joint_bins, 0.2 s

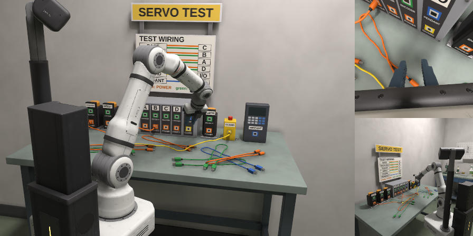R joints 11 21 99 39 51 -88, 641 -3 124, 33 44 -84, 81 -59 1, 28. Torso joints 386. Base. Camera -670 -654 557, 84 47 -27, 49 -87 2

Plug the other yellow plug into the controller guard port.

115 120 135 120 144 108 65 128 128 128 128
